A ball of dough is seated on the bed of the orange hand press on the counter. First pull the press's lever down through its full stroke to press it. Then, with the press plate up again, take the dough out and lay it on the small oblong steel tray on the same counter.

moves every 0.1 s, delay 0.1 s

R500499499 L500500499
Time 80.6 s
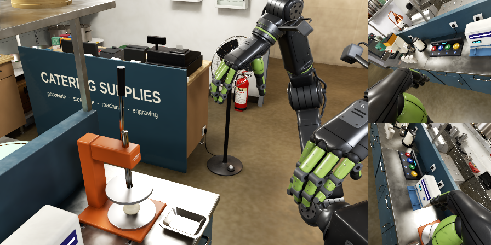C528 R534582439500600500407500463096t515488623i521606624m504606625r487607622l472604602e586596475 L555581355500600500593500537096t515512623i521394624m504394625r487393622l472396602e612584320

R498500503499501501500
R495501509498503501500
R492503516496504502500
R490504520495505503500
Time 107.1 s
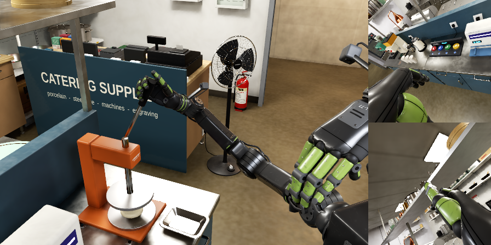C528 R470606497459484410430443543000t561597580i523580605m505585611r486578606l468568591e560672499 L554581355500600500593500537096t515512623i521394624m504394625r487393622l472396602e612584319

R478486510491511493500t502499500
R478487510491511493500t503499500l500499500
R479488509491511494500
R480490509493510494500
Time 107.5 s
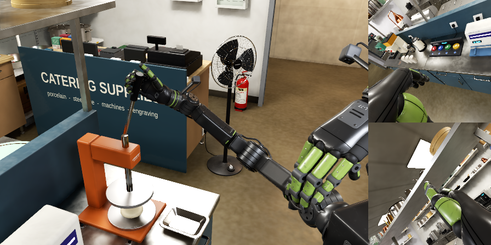C528 R460601501446477419433455558000t564596580i523581605m505585611r486578606l468568591e560665500 L554581355500600500593500537096t515512623i521394624m504394625r487393622l472396602e612584319

R481491510494510494500i500500499
R482492510494510495500
R483494509495510495500
R485495508496509495500
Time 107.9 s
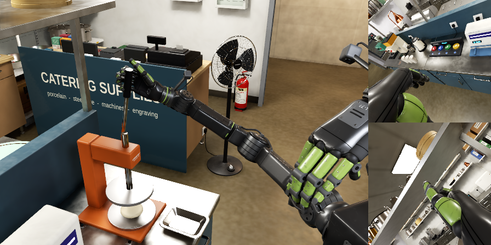C528 R451599505435476428437464569000t564596580i523581605m505585611r486578606l468568591e561655500 L554581355500600500593500537096t515512623i521394624m504394625r487393622l472396602e612584319

R487495507497508495500
R490495507497507496500i500499500
R492495507497506497500l500500499
R495495507
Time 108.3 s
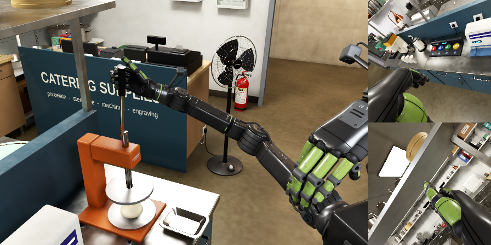C528 R445597507428477435441471575000t564596580i523581605m505585611r486578606l468568591e559648499 L554581355500600500593500537096t515512623i521394624m504394625r487393622l472396602e612584319

R498496507
R500498504l500501500
hold
hold
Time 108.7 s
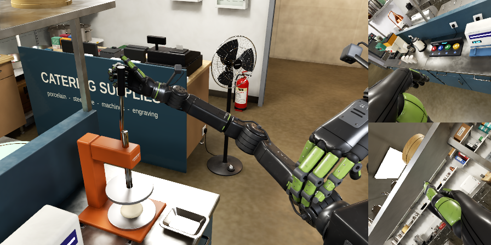C528 R444597510427477436442472576000t564596580i523580605m505585611r486578606l468569591e557647498 L554581355500600500593500537096t515512623i521394624m504394625r487393622l472396602e612584319

hold
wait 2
R501497502
R500496505
R500497506
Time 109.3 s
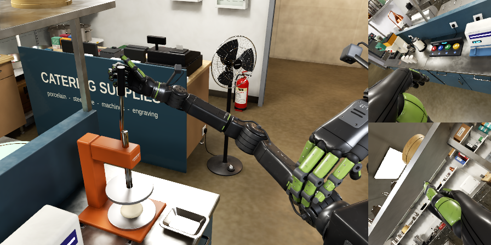C528 R444596511427477436442472577000t564596580i523580605m505585611r486578606l468569591e556647497 L555581355500600500593500537096t515512623i521394624m504394625r487393622l472396602e612584319

R500498506
R502498507
R505499507
R508500509
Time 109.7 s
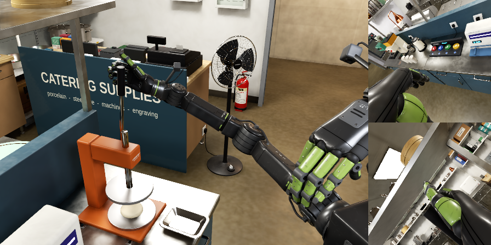C528 R443596514427477436442472576000t564596580i523580605m505585611r486578606l468569591e554646496 L554581355500600500593500537096t515512623i521394624m504394625r487393622l472396602e612584319

R511501510
R514502511
R517503511
R520504511501500499500
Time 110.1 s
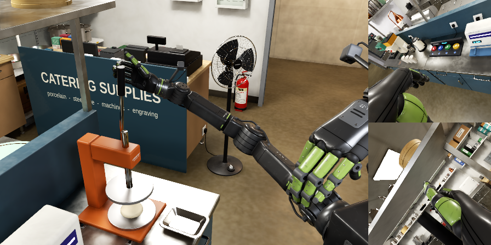C528 R448597519427477436442472577000t564596580i523580605m505585611r486578606l468569591e557649498 L554581355500600500593500537096t515512623i521394624m504394625r487393622l472396602e612584319

R523506511502500498500
R525510512503500497500
R527513512503500497500
R528517512503500497500
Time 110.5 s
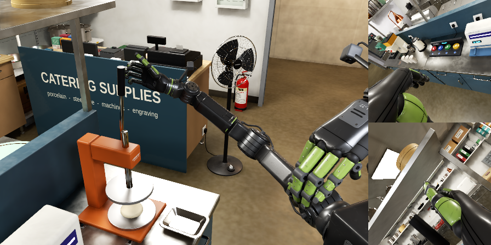C528 R458602526426482436441471576000t564596580i523580605m505585611r486578606l468569591e561658501 L555581355500600500593500537096t515512623i521394624m504394625r487393622l472396602e612584319

R528522512503500496500
R525525511504500496500e509526502
R520524508504500496500
R511514503
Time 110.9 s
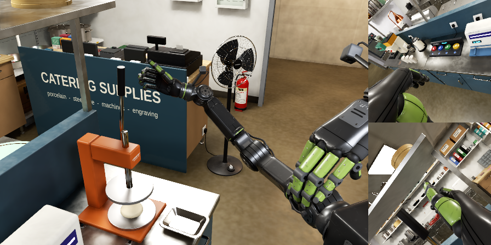C528 R468612531425488435440471575000t564596580i523580605m505585611r486578606l468569591e565670502 L555581355500600500593500537096t515512623i521394624m504394625r487393622l472396602e612584319

R504503499
hold
hold
hold
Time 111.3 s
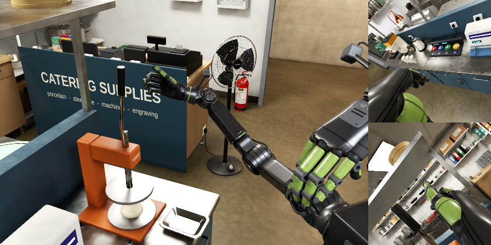C528 R469614531425490435440471574000t564596580i523580605m505585611r486578606l468569591e565671502 L555581355500600500593500537096t515512623i521394624m504394625r487393622l472396602e612584319

R501499499
Rt503498501i500501502
Rt512479513i499506511m500502503r500501502l500500501
Rt507448533i499515519m500507508r500508508l501505507
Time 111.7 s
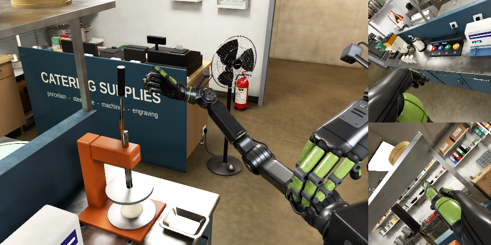C528 R469614531425490435440471574000t569590584i523583609m505585612r486579606l468569591e565671502 L555581355500600500593500537096t515512623i521394624m504394625r487393622l472396602e612584319

Rt479421541i499521515m499513511r501518513l503517514
Rt442416530i499514508m499518510r501520512l503529511
Rt446443512r501516507l503526503
Rt467470498i499503500m500507502l502513498
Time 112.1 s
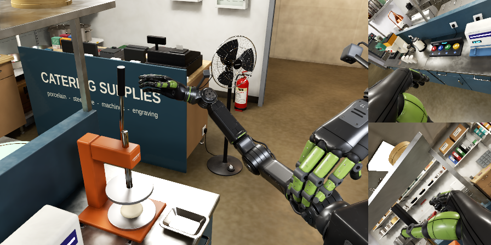C528 R469614531425490435440471574090t526499626i521603625m504605625r487602621l471599605e565671502 L555581355500600500593500537096t515512623i521394624m504394625r487393622l472396602e612584319

Rt489489497r500505500
Rl500503499
hold
R502503499501500499500t499500500r500501500l500502499
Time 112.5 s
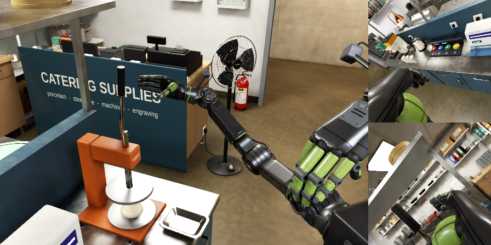C528 R469614531425490435440471574096t516488623i521606624m504606625r487606621l471604602e565671502 L555581355500600500593500537096t515512623i521394624m504394625r487393622l472396602e612584319

R504509500502500498500
R506517500502500497500
R507523501503500496500
R508531501504500496500
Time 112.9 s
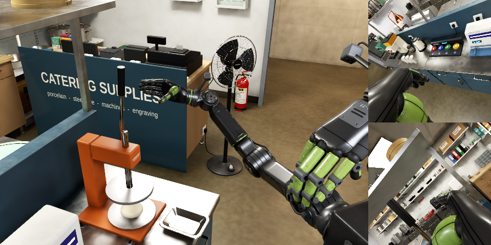C528 R471622532424495435439472574096t515488623i521606624m504606625r487607621l472604602e567675501 L555581355500600500593500537096t515512623i521394624m504394625r487393622l472396602e612584319

R508536501505500495500
R507540501505500495500
R506541500505500495500e510519498
R505542500505499494500
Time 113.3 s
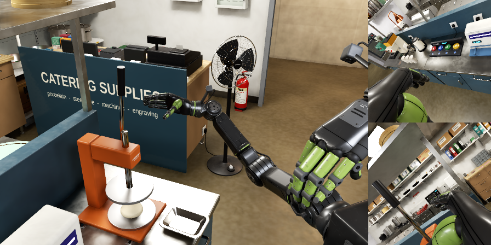C528 R474640533424505435437471572096t515488623i521606624m504606625r487607621l472604602e571685500 L555581355500600500593500537096t515512623i521394624m504394625r487393622l472396602e612584319

R505541500505499494500
R504540500505500494500
R503539499505500494500
R502538498505500494500
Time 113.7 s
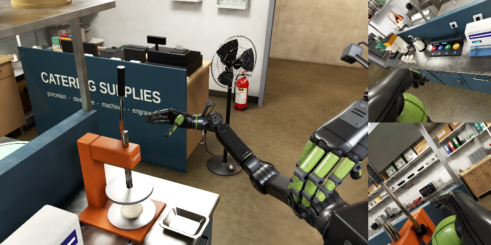C528 R476658534425517436434472569096t515488623i521606624m504606625r487607621l472604602e574692498 L555581355500600500593500537096t515512623i521394624m504394625r487393622l472396602e612584319

R501537498505500494500
R499537498505500494500e506508497
R498537498505500494500e506506498
R499537498505500494500
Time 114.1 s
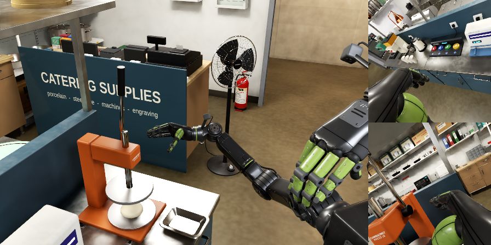C528 R476675533427528437431473567096t515488623i521606624m504606625r487607621l472604602e577696497 L555581355500600500593500537096t515512623i521394624m504394625r487393622l472396602e612584319

R499536498505500494500
R499534497505500494500
R499532497504500495500
R499530497504500495500
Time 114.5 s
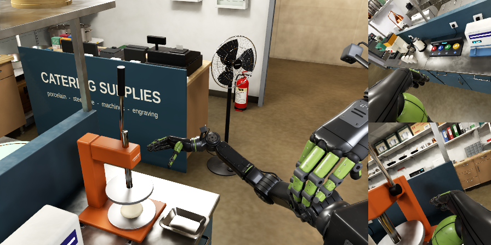C528 R475691533430538440429474566096t515488623i521606624m504606625r487607621l472604602e578700495 L555581355500600500593500537096t515512623i521394624m504394625r487393622l472396602e612584319

R499527498504500495500
R498524497505500495500
R496522497504501495500
R495520496504501496500
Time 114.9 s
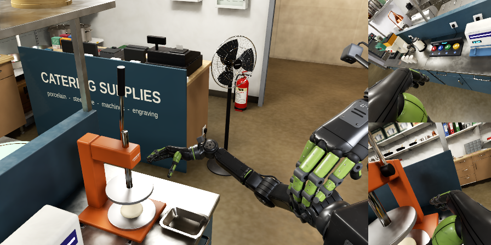C528 R474703532433547442428475564096t515488623i521606624m504606625r487607621l472604602e578702494 L555581355500600500593500537096t515512623i521394624m504394625r487393622l472396602e612584319

R495519495504500496500
R495518495503500496500
R494517495503500497500
R494515495502500497500
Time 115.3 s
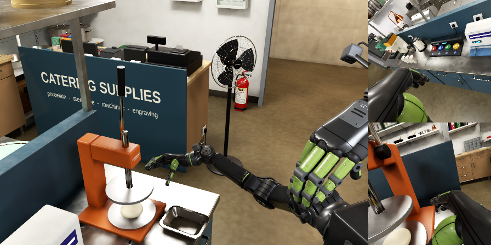C528 R472712531436553445426476563096t515488623i521606624m504606625r487607621l472604602e576703493 L555581355500600500593500537096t515512623i521394624m504394625r487393622l472396602e612584319

R493513495502500498500
R495508495502500499500
hold
hold
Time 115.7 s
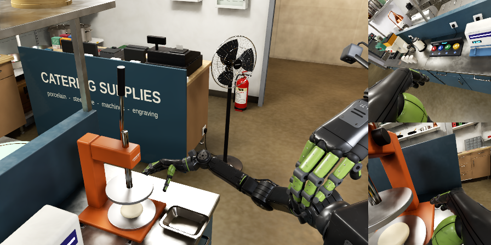C528 R469716529437556446426477563096t515488623i521606624m504606625r487607621l472604602e575704492 L555581355500600500593500537096t515512623i521394624m504394625r487393622l472396602e612584319

hold
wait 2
R499498499
hold
hold
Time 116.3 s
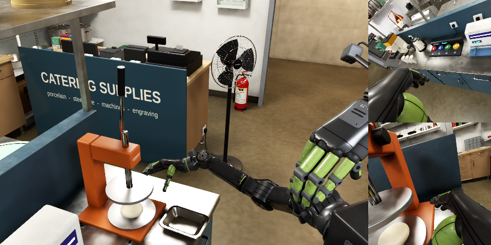C528 R469716530437556446426476563096t515488623i521606624m504606625r487607621l472604602e574704492 L555581355500600500593500537096t515512623i521394624m504394625r487393622l472396602e612584319

R501499499
hold
R500500498
R498501496
R496503493
R494505490e499501499
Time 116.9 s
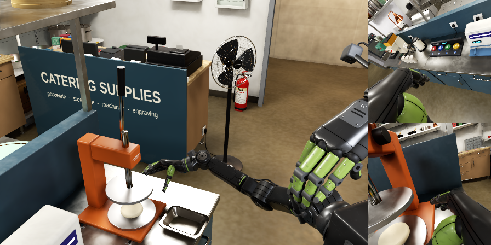C528 R468717529437556446426477563096t515488623i521606624m504606625r487607621l472604602e574704491 L555581355500600500593500537096t515512623i521394624m504394625r487393622l472396602e612584319

R492506488
R491505487
R490505486
R489506485
